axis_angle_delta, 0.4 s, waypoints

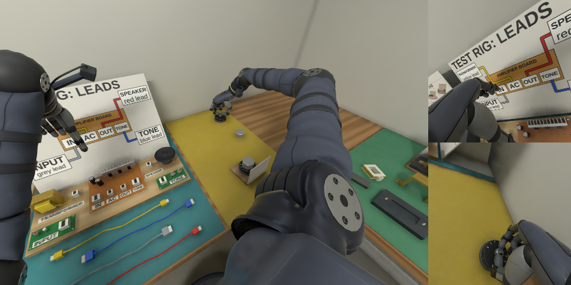R 505 -625 24, -1 0 -100, 90 43 0, 5, tips 17 32 106, 19 60 108, 6 44 68, -10 41 60, -22 40 54. L 604 -87 189, 0 0 -100, -100 0 0, 96, tips 15 12 123, 21 -106 124, 4 -106 125, -13 -107 122, -28 -104 102. Camera 102 -65 480, 45 -57 -68, -78 -62 0

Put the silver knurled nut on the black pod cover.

right position: 0.0 0.0 -0.2; gripper: 0.2; thumb: 0.0 0.1 -0.1; index: 0.0 -0.3 -0.1; middle: 0.0 0.0 0.0; ring: 0.0 0.0 0.0; little: 0.0 0.0 0.0
left position: 0.0 0.0 0.0
